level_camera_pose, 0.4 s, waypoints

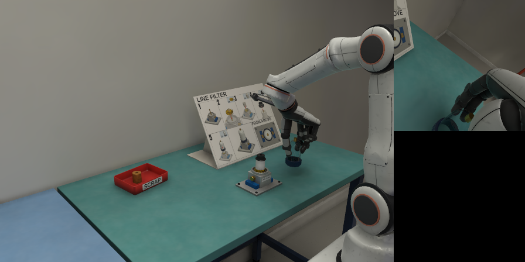R 361 506 1252, 3 100 1, 79 -3 61, 41, tips 21 35 176, 34 98 178, 9 97 177, -14 58 85, -30 57 77. Base. Camera 614, 0 33 94, 100 0 0
R590627563503600501579497561041t500500500i500500500m500500500r500500500l500500500 B500500500

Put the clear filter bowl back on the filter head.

R590611562500600503530497595026t503526493i498487497m500487496r499501495l500501496
